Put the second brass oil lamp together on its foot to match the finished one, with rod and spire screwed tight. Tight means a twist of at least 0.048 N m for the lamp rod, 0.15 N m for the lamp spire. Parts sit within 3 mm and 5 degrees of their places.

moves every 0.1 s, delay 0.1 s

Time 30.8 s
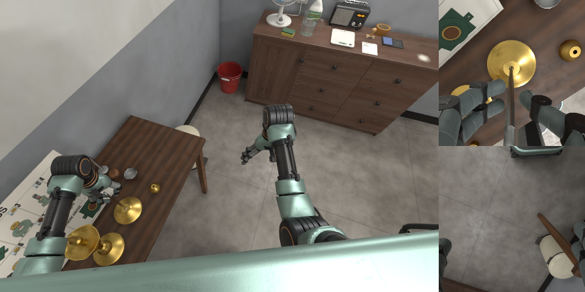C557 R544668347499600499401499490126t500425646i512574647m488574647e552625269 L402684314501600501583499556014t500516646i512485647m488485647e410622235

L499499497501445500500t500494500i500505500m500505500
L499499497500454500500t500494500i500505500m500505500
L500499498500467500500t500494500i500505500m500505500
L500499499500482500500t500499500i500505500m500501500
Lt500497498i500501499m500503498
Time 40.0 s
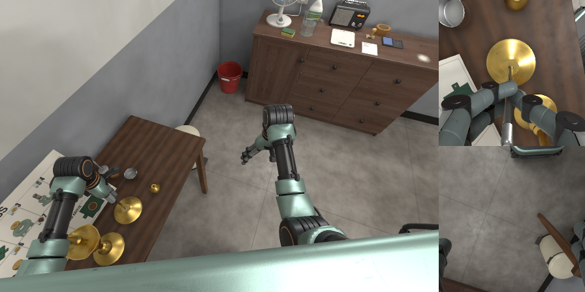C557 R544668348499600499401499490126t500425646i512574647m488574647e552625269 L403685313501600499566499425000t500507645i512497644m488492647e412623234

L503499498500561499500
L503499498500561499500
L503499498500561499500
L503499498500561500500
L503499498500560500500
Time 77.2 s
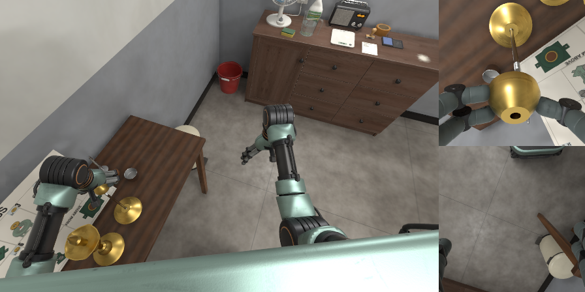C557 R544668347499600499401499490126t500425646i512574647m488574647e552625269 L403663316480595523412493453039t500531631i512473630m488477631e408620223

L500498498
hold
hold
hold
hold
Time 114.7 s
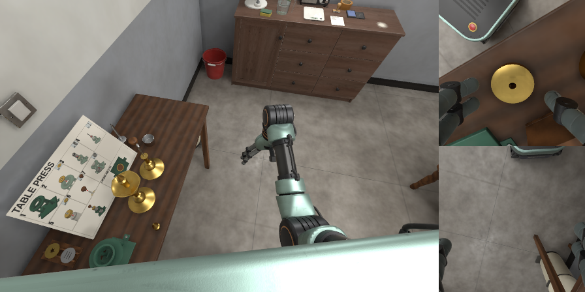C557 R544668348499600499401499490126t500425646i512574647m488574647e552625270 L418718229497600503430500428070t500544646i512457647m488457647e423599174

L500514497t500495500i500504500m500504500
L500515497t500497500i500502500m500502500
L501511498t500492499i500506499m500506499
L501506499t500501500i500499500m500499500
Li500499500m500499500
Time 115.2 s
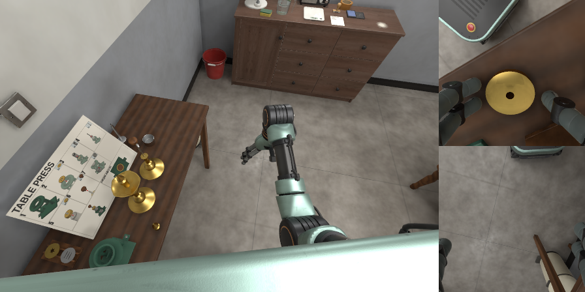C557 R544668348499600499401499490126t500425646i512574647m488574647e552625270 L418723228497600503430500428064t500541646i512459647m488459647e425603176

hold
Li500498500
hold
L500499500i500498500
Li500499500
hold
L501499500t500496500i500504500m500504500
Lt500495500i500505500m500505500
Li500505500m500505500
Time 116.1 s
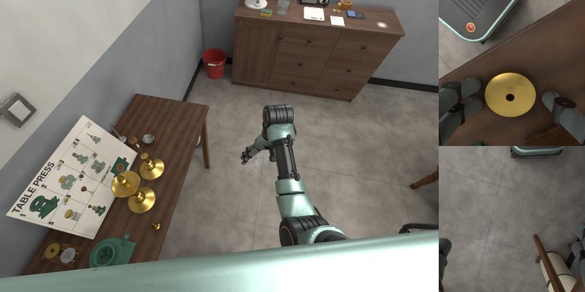C557 R544668348499600499401499490126t500425646i512574647m488574647e552625270 L418724228497600503430500428066t500542646i512459646m488460647e425603176

Lt500495500i500505500m500505500
Lt500495500i500505500m500505500
Lt500495500i500505500m500505500
Lt500495500i500505500m500505500
Lt500494500i500505500m500505500
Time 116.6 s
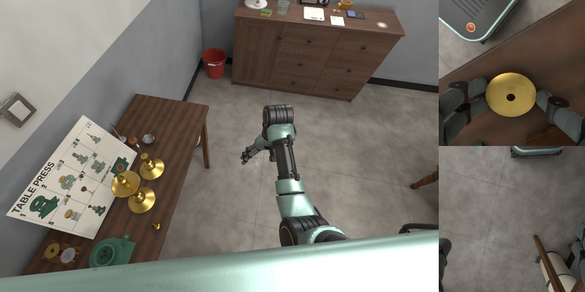C557 R544668348499600499401499490126t500425646i512574647m488574647e552625270 L418724228497600503430500428050t500534646i512467646m488467647e426603176

L500498499t500499500i500501500m500501500
L500494500t500489497i500508498m500508498
L500488500t500479493i500515496m500516496
L501481500501500500500t500472489i500521494m500521493
L501478499t500478492i500518496m500518495
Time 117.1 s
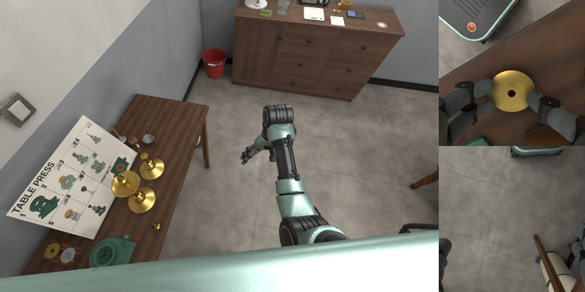C557 R544668348499600499401499490126t500425646i512574647m488574647e552625270 L418721228496600503430500428024t500519642i512477644m488479645e425601175

L501479499t500486495i500514497m500514496
L500505500t500491498i500511498m500511498
Lt500493499i500509498m500509499
Lt500493499i500508498m500508498
Lt500492498i500508498m500509498
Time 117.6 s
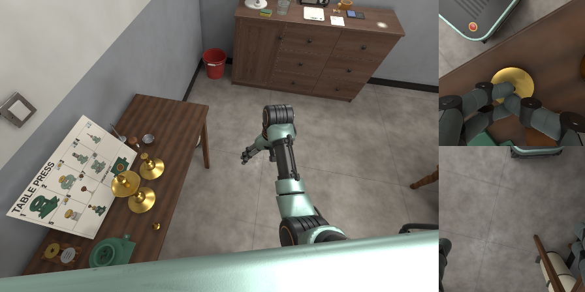C557 R544668348499600499401499490126t500425646i512574647m488574647e552625270 L419719228497600503430500428000t500501637i512494641m488495642e423599174

Lt500491497i500509498m500510497
Lt500509508i500496505m500496505
Lt500508507i500497504m500497504
Lt500505506i500499503m500499503
Lt500512502i500492501m500491501
Lt500519500i500484500m500483500
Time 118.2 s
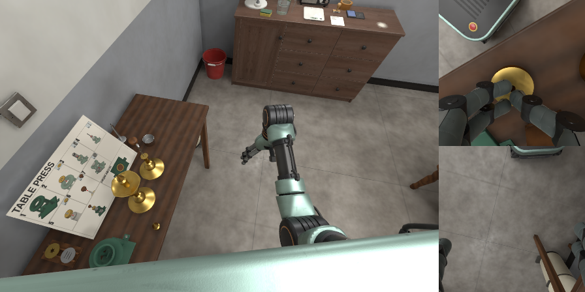C557 R544668348499600499401499490126t500425646i512574647m488574647e552625270 L419719228497600503430500428000t500507645i512492646m488492647e423599174

Lt500524500i500478500m500476500
Lt500527500i500475500m500473500
Lt500521500i500478500m500478500
hold
hold
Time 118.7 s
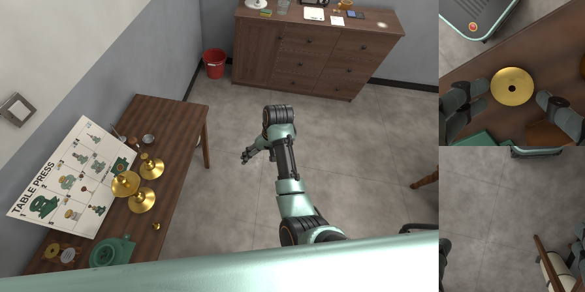C557 R544668348499600499401499490126t500425646i512574647m488574647e552625270 L418719228497600503430500428057t500538646i512465647m488463647e423599174

hold
hold
hold
L500506499t500499500i500501500m500501500
L500513499t500495500i500504500m500504500
L500514499t500498500i500502500m500502500
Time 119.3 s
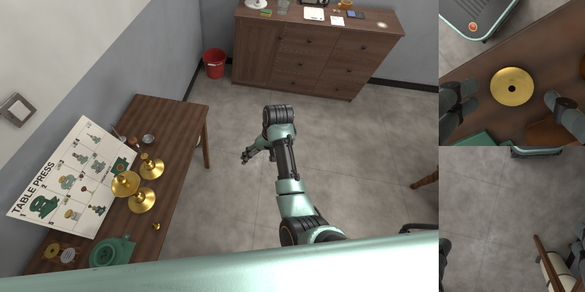C557 R544668348499600499401499490126t500425646i512574647m488574647e552625270 L418720228497600503430500428069t500544646i512457647m488457647e424600174

L500510499t500493500i500505500m500505500
L500505500t500501500i500499500m500500499
Li500499500m500499500
Lt500504500m500498500
hold
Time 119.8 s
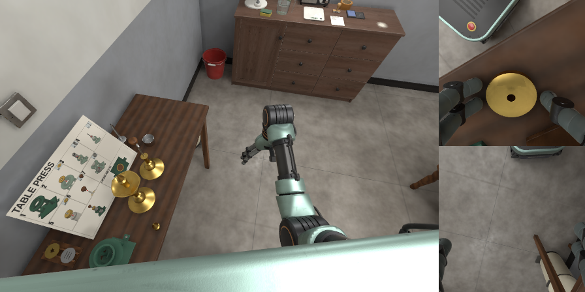C557 R544668348499600499401499490126t500425646i512574647m488574647e552625270 L418724228497600503430500428064t500541646i512460647m488460646e425603176

Lt500502500
hold
Li500499500
L500499499
hold
Lt500499500
L501499499t500496500i500504500m500504500
Lt500495500i500505500m500505500
Lt500495500i500505500m500505500
Lt500495500i500505500m500505500
Lt500495500i500505500m500505500
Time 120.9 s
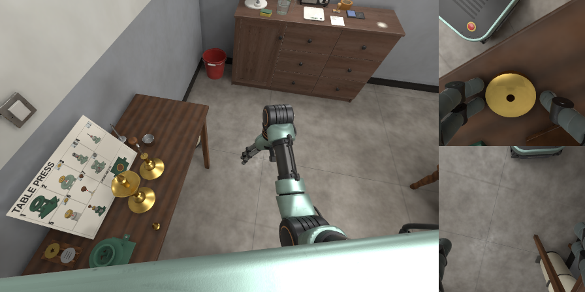C557 R544668348499600499401499490126t500425646i512574647m488574647e552625270 L418724228497600503430500428058t500538646i512463647m488463647e425603176

Lt500495500i500505500m500505500
Lt500495500i500505500m500505500
Lt500495500i500505500m500505500
Lt500498500i500501500m500501500
Lt500490497i500507498m500507498
Lt500480494i500515496m500515496
Lt500472490i500521494m500521494
L500498500m500521494
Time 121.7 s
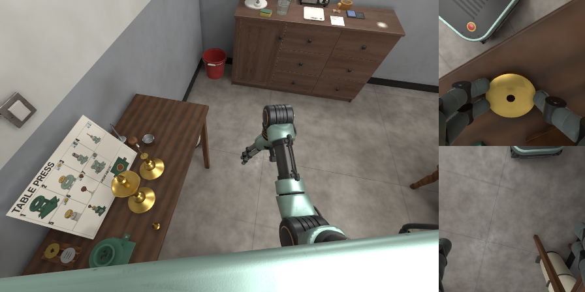C557 R544668348499600499401499490126t500425646i512574647m488574647e552625270 L418724228497600503430500428044t500530645i512470646m488470646e425603176

L500493500t500473490i500521494m500522494
L500487500
L501481500
L501477500
L501478499
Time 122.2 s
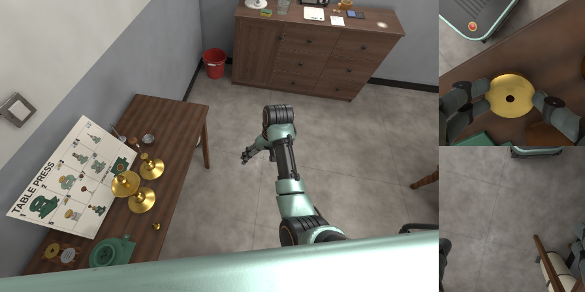C557 R544668348499600499401499490126t500425646i512574647m488574647e552625270 L418719228497600503430500428043t500529645i512470646m488470646e424600174

L501482499
L501489499
hold
hold
hold
L508491511500498500500
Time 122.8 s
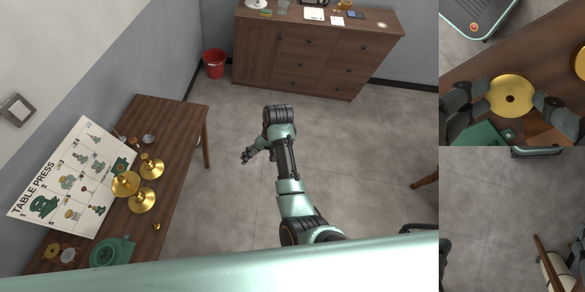C557 R544668348499600499401499490126t500425646i512574647m488574647e552625270 L418713228497600503430500428043t500529645i512470646m488470646e420595171

L517483522500497500500
L524477534500495500500
L527475538500494500500
L526471544500494500500
L522470544500494500500
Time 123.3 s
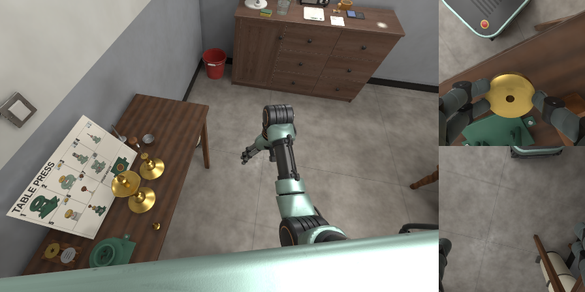C557 R544668348499600499401499490126t500425646i512574647m488574647e552625270 L427705241497600503435500424043t500529645i512470646m488470646e428600173

L518469548500493500500
L516470550500493500500
L513470553500493500500
L509471553500493500500
L505472553501493500500
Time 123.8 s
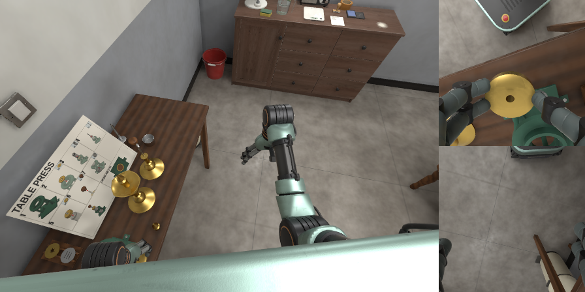C557 R544668348499600499401499490126t500425646i512574647m488574647e552625270 L436690266496600502445500417042t500529645i512470646m488470646e444614186

L503473553501494500500
L502473553500494499500
L501472554500494499500
L499472554500495500500
L498473554500495500500
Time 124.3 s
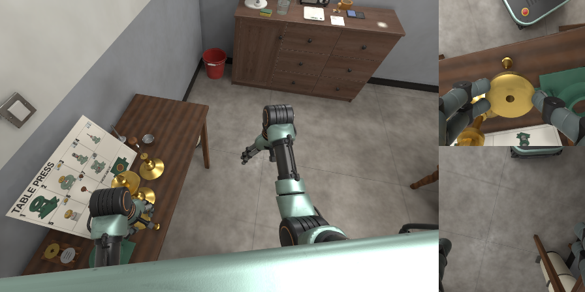C557 R544668348499600499401499490126t500425646i512574647m488574647e552625269 L437676293497600502455500411042t500529645i512470646m488470646e449627213

L497473554501495500500
L495475552501495500500
L493477552501496500500
L491480553501496500500
L488483554500496500500
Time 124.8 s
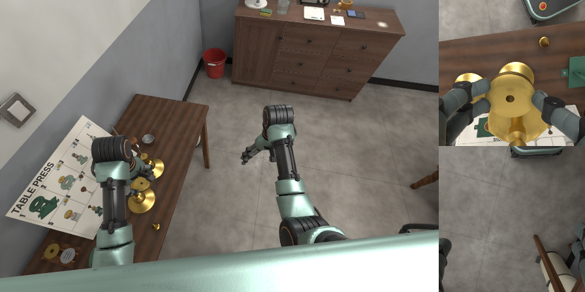C557 R544669347499600499401499490126t500425646i512574647m488574647e551625269 L435664321496600502462501407042t500529645i512470646m488470646e446629243

L485486554500496500500
L483488555501496500500
L480493552501497500500
L478498546501498500500
L479504536501498500500
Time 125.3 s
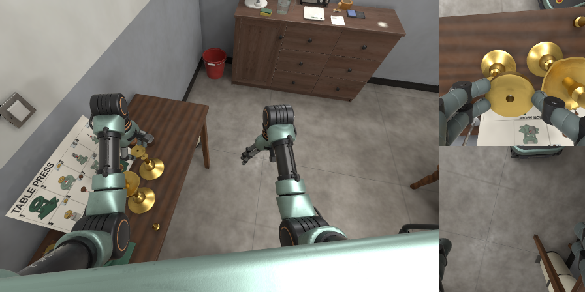C557 R544669347499600499401499490126t500425646i512574647m488574647e552625268 L427658350496600501469500405042t500529645i512470646m488470646e437619271

L483506524
L488506514501499501500
L494504506
hold
L500499499501500500500
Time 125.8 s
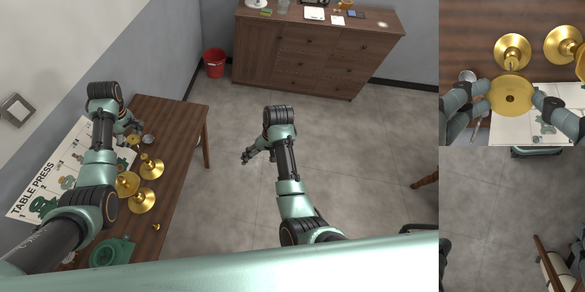C557 R544668347499600499401499490126t500425646i512574647m488574647e552625268 L419661362496600501471500404042t500529645i512470646m488470646e433612282

L501499499
hold
hold
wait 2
L501497498
L501497497
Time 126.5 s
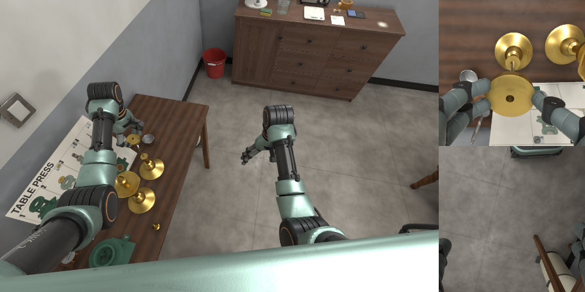C557 R544668347499600499401499490126t500425646i512574647m488574647e552625268 L419661363496600502471501404042t500529645i512470646m488470646e432612282

hold
hold
hold
L501505499501500501500
L502512500
L502514498500500501500
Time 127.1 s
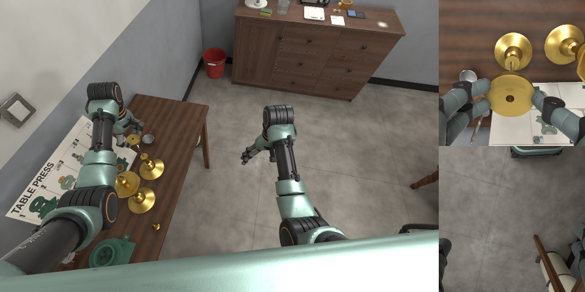C557 R544668347499600499401499490126t500425646i512574647m488574647e552625268 L419662363495600503471501404042t500529645i512470646m488470646e433612281

L500508499501500501500
L500504498501500501500
hold
hold
hold
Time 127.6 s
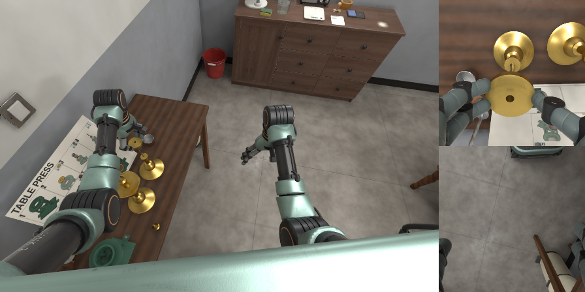C557 R544668347499600499401499490126t500425646i512574647m488574647e552625268 L419667362494600503471501404042t500529645i512470646m488470646e433613280

L501499499
L501501499
L501503499
L500504499
L500504499
L500503499
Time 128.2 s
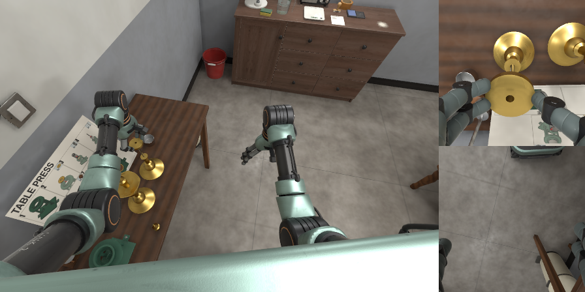C557 R544668347499600499401499490126t500425646i512574647m488574647e552625268 L419669363494600503471501404042t500529645i512470646m488470646e434613280

L501502498
hold
hold
hold
L500502499
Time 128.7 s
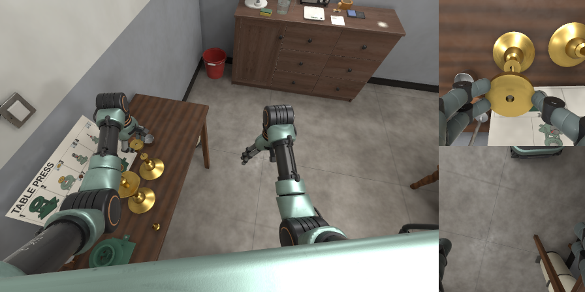C557 R544668347499600499401499490126t500425646i512574647m488574647e552625268 L419670362494600503471501404042t500529645i512470646m488470646e434613280

L500510499
L500516499
L501518499
L501518499
L501518498
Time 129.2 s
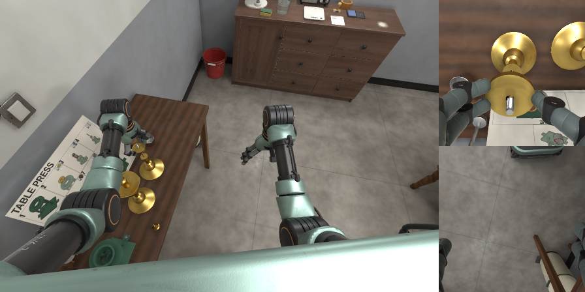C557 R544668347499600499401499490126t500425646i512574647m488574647e552625268 L419678363494600503471501404042t500529645i512470646m488470646e434613280

L500518498
L500518499
L500517499
L501516499
L501514498
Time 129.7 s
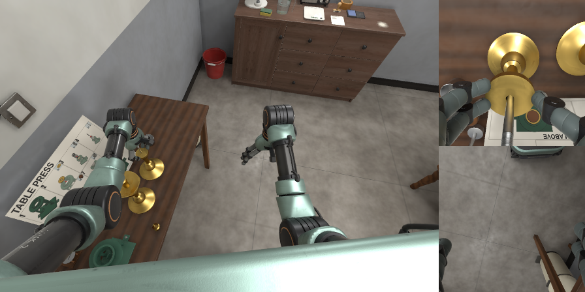C557 R544668347499600499401499490126t500425646i512574647m488574647e552625268 L419688363494600503471501404042t500529645i512470646m488470646e434612282

L500510499
L500505499
hold
hold
L500499498t500480494i500516496m500517496
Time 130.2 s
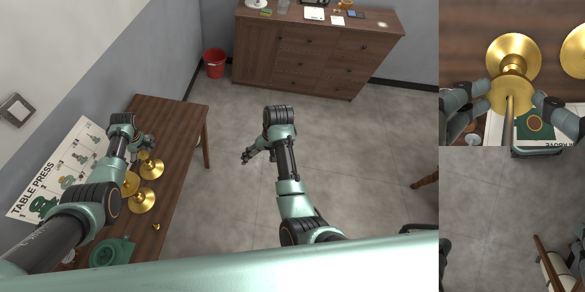C557 R544668347499600499401499490126t500425646i512574647m488574647e552625268 L419692363494600503471502404042t500529645i512470646m488470646e434611284

Lt500493498i500506499m500506499
L500498498t500501500i500499500m500499500
L500497498t500502500i500498500m500498500
L502492498t500503500i500497500m500497500
L507488497t500503500i500496500m500496500
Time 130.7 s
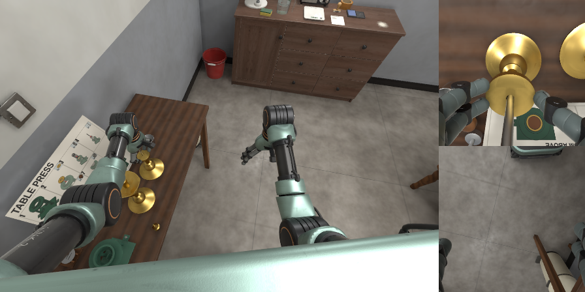C557 R544668347499600499401499490126t500425646i512574647m488574647e552625268 L419692363494600503471502404047t500532645i512468646m488468646e434611283

L519488494t500512500i500488500m500489500
L528487491t500505500i500496500m500497500
L522475493t500510500i500491500m500491500
L507459498t500504500i500497500m500497500
L492448502500499500500t500505500i500495500m500495500
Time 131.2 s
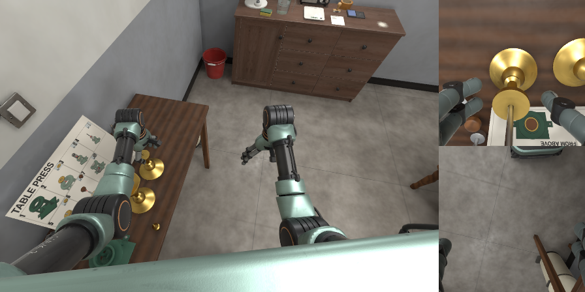C557 R544668347499600499401499490126t500425646i512574647m488574647e551625268 L427682361494600504471502404066t500542645i512459647m488459647e439615278

L481445501499498500500t500502500i500498500m500498500
L472447496499496500500i500499500
L467453488500494500500t500499500i500501500m500501500
L465464476500490501500m500501500
L464478463500486501500
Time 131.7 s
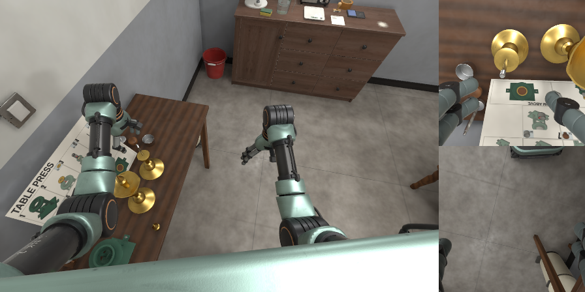C557 R544669347499600499401499490126t500425646i512574647m488574647e552625268 L416657358493600504478502403071t500544645i512457647m488457647e432614278

L467496454499483501500
L469508449499481502500t500499500
L473516448499480502500i500501500m500501500
L475519448500479502500
L477522450499479502500t500495500i500503500m500503500
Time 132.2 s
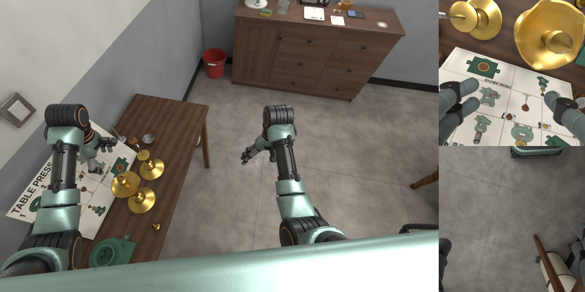C557 R544668347499600499401499490126t500425646i512574647m488574647e552625269 L400658334490599500510501401069t500543645i512457647m488457647e416620259

L478524451499478501500t500499500i500501500m500501500
L480524450499477501500i500501500m500501500
L480524448499476502500
L480524447499475502500
L479524448499474502500
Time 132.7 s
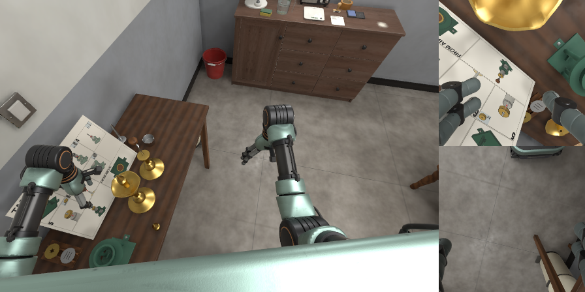C557 R544668347499600499401499490126t500425646i512574647m488574647e552625269 L388671308487599494549501413066t500542645i512459647m488459647e400617234

L480524449498473501500
L480524449498472501500t500499500
L480523448498472501500i500501500m500501500
L480522447498472501500
L481521446498471501500
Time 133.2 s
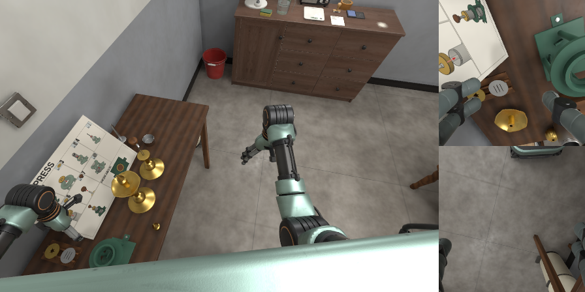C557 R544668348499600499401499490126t500425646i512574647m488574647e552625269 L378684281490598485584500446065t500541645i512459647m488459647e387603215

L482520446498470501500
L482518446498471501500
L481517445497471501500
L481515446497472500500
L480513445498473500500
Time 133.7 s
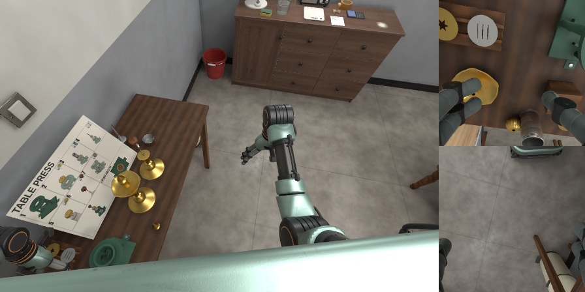C557 R544668348499600499401499490126t500425646i512574647m488574647e552625269 L368694253498597478600501495065t500541645i512459647m488460647e378587207

L478510443498474500500
L477507442498475500500
L477505442498476499500
L478505445499478499500
L480504450499481500500
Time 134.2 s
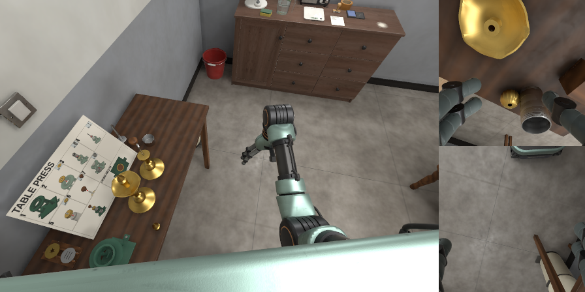C557 R544668348499600499401499490126t500425646i512574647m488574647e552625269 L357699225510597476592500539065t500541645i512459647m488460647e373575204

L483502458499485500500
L488501467499489500500
L494500478499493500500
L498500488499496500500
hold
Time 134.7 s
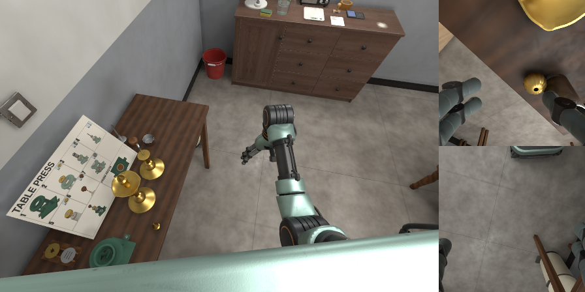C557 R544668348499600499401499490126t500425646i512574647m488574647e552625270 L350701208515596478581500558065t500541645i512459647m488460647e375575200

hold
hold
hold
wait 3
L509500497500491500500
L515501495500481500500
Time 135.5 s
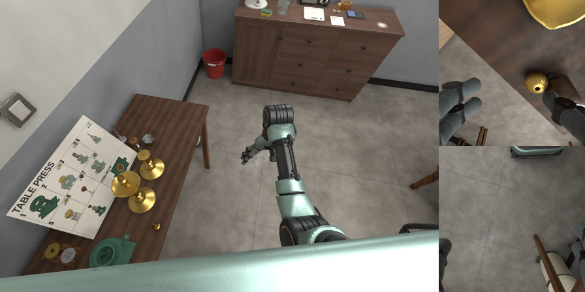C557 R544668348499600499401499490126t500425646i512574647m488574647e552625270 L350701207516596477581501559065t500541645i512459647m488460647e375575200

L518502493500473500500
L517502494501469501500
L516502494501467501500
L514502495500467500500
L512503495500467500500
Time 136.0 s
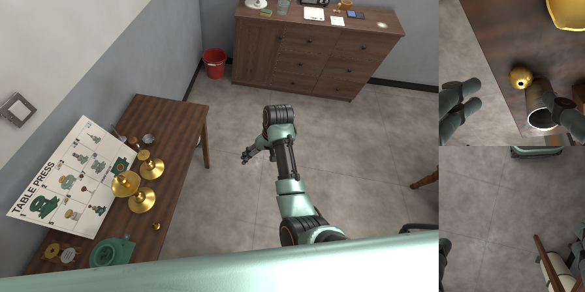C557 R544668348499600499401499490126t500425646i512574647m488574647e552625270 L358702206523596487546501589065t500541645i512459647m488460647e377574197

L512503497500467500500
L512503498501470500500
L511503498501475500500
L510503498500481500500
L508503499500487500500
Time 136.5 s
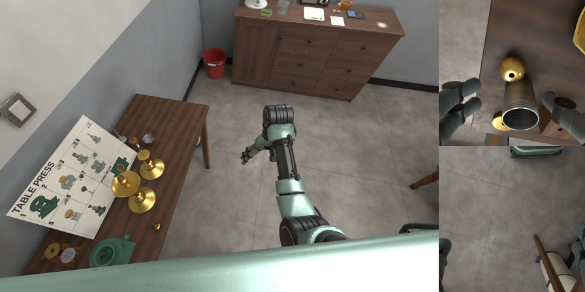C557 R544668348499600499401499490126t500425646i512574647m488574647e552625270 L364704205527596502493500600065t500541645i512459647m488460647e379575192

L505502499500493500500
hold
L501499500
hold
L501500499t500499500
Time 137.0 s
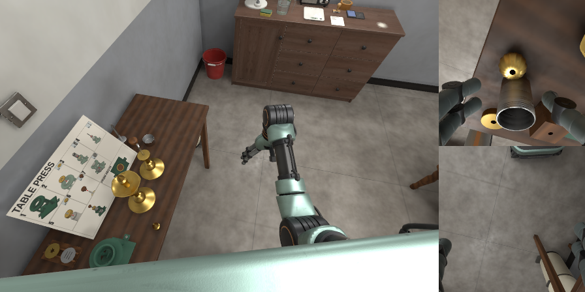C557 R544668348499600499401499490126t500425646i512574647m488574647e552625270 L366705205526596505481500598065t500541645i512459647m488460647e381576191

L501509499t500496500i500503500m500503500
L501518499t500498500
L501525500t500495500i500504500m500504500
L500527499t500498500
L500524500t500496500i500503500m500503500
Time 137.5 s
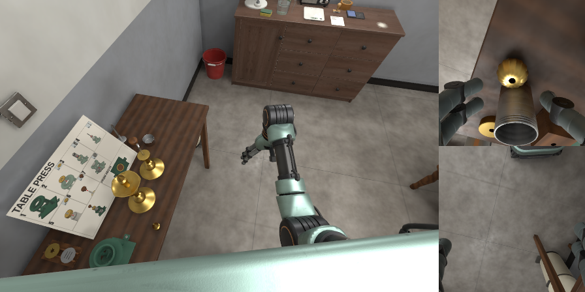C557 R544668348499600499401499490126t500425646i512574647m488574647e552625270 L366712205527596505481500598059t500538645i512462647m488462647e386585191

L501520500500500500500t500501500i500501500m500501500
L502514500t500501500
L502510500
L501505500
hold
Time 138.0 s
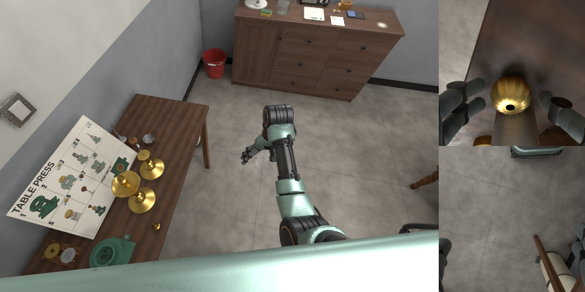C557 R544668348499600499401499490126t500425646i512574647m488574647e552625270 L366722205527596505481500598056t500537645i512464647m488464647e392598196

L501499499
Lt500496500i500504500m500504500
Lt500495500i500505500m500505500
L501498500i500505500m500505500
Lt500496500i500505500m500505500
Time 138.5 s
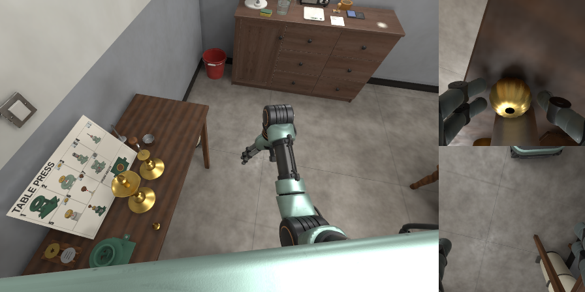C557 R544668348499600499401499490126t500425646i512574647m488574647e552625270 L366722205527596505481500598051t500534645i512466647m488467647e392599196

Lt500496500i500505500m500505500
Lt500496500i500505500m500505500
Lt500496500i500505500m500505500
Lt500496500i500505500m500505500
Lt500496500i500501500m500505500
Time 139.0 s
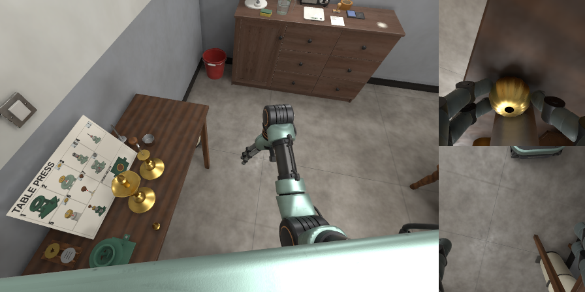C557 R544668348499600499401499490126t500425646i512574647m488574647e552625270 L366722205527596505481500598039t500529645i512473647m488473647e392598196

Lt500496499i500504499m500504499
Lt500486496i500512497m500511497
Lt500477492i500519494m500518494
Lt500482494i500515495m500514495
Lt500481494i500516495m500515495
L500498499
